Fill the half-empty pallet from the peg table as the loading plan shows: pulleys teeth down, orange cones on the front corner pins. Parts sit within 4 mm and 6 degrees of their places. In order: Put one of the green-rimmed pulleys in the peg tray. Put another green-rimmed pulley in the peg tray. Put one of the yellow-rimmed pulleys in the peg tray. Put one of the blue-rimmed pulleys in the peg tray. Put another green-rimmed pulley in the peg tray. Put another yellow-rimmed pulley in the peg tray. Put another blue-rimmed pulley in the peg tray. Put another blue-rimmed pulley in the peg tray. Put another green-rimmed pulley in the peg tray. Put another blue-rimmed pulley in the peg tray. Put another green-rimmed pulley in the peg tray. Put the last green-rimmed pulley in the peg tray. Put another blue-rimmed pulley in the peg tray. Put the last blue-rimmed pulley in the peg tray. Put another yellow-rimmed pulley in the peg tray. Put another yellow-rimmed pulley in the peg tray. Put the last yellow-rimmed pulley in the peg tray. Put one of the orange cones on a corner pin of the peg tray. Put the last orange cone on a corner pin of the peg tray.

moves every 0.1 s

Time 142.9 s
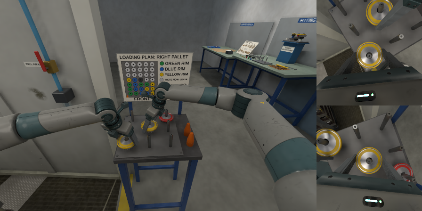C533 R490626396470594516545500589098e588561349 L465626367512594532594500465096e385562300

R498428497e495466501 L501429496e502460501
R496438499e491469501 L502439495e501466500
R487449503500498500500e482474503 L504450494500498500500e503470500
R475458506500496500500e469480505 L506460491500494500500e506475502
R467466508500495500500e462486506 L508467489500490500500
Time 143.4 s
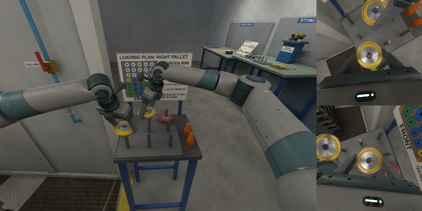C532 R485604397469594514543500590098e584549350 L466605365511594532595500468096e385548301

R465474508500495500500e459491506 L508474487500489500500
R471483506501496500500e467494504 L507482488500491500500
Re478498503
R492495501 L503494495
hold
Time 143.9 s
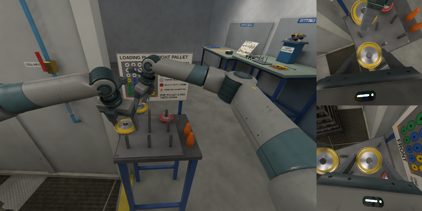C532 R476600400469594513539500592098e573546351 L468600362508594533597500477096e388543302

hold
L500498498
hold
B502502505
B506506514
B511511525
